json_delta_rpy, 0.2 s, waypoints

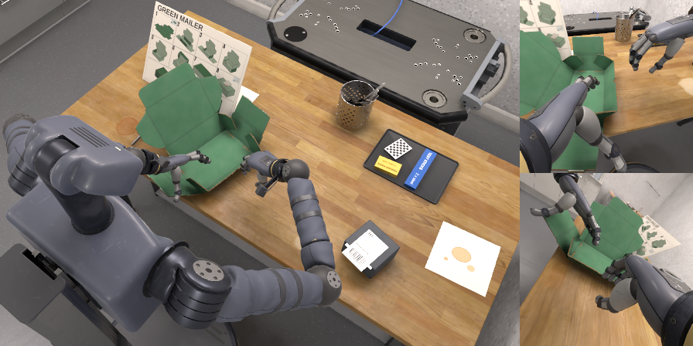R 512 -18 867, -3 24 -97, 22 95 23, 39, tips 15 20 125, 21 74 126, 4 75 125, -13 74 121, -27 79 109. L 399 116 854, 2 -56 -83, -99 -12 5, 96, tips 15 37 106, 21 -130 106, 4 -130 108, -12 -131 104, -30 -124 84. Base. Camera -102 -491 2063, 45 32 -83, 59 -81 0

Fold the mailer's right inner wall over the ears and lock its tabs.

{"right": {"position": {"x": 32.5, "y": 27.2, "z": -7.8}, "rotation": {"roll": 12.3, "pitch": -2.5, "yaw": 1.0}, "grip": 0.35, "thumb": {"thumb_x": 0.0, "thumb_y": 2.0, "thumb_z": 0.0}, "index": {"index_x": 0.0, "index_y": -4.9, "index_z": 0.0}, "middle": {"middle_x": 0.0, "middle_y": -4.2, "middle_z": 0.0}, "ring": {"ring_x": 0.0, "ring_y": -3.9, "ring_z": -0.1}, "little": {"little_x": 0.2, "little_y": -6.7, "little_z": 0.1}}, "left": {"position": {"x": 6.3, "y": 8.4, "z": 17.7}, "rotation": {"roll": 0.0, "pitch": 0.1, "yaw": -0.1}, "thumb": {"thumb_x": -0.3, "thumb_y": -0.4, "thumb_z": 0.0}, "index": {"index_x": 0.1, "index_y": 0.0, "index_z": -0.1}, "middle": {"middle_x": -0.9, "middle_y": -0.8, "middle_z": -0.3}, "ring": {"ring_x": -0.6, "ring_y": 0.1, "ring_z": 0.7}, "little": {"little_x": -0.5, "little_y": -0.9, "little_z": -1.9}}}
